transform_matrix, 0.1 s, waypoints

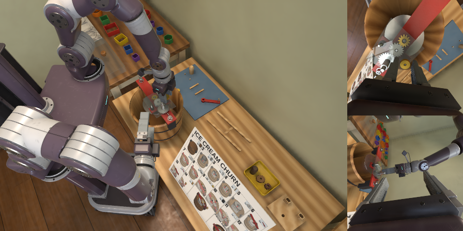R 330 -36 391, -6 100 0, 0 0 100, 94. L 358 168 264, 0 0 -100, 38 92 0, 35. Base. Camera 504 -405 1078, -11 50 -86, 99 9 -8
right matrix: -0.998 -0.001 -0.062 0.330 -0.062 -0.003 0.998 -0.036 -0.001 1.000 0.003 0.391; gripper: 0.094
left matrix: -0.925 0.381 -0.001 0.358 0.381 0.925 0.002 0.168 0.002 0.002 -1.000 0.264; gripper: 0.035
base: 0.000 0.000 0.000

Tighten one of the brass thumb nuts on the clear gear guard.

right matrix: -0.999 0.004 -0.048 0.331 -0.048 0.000 0.999 -0.036 0.004 1.000 0.000 0.391
left matrix: -0.995 -0.098 -0.003 0.359 -0.098 0.995 0.002 0.168 0.003 0.002 -1.000 0.264
base: -0.001 0.001 0.000
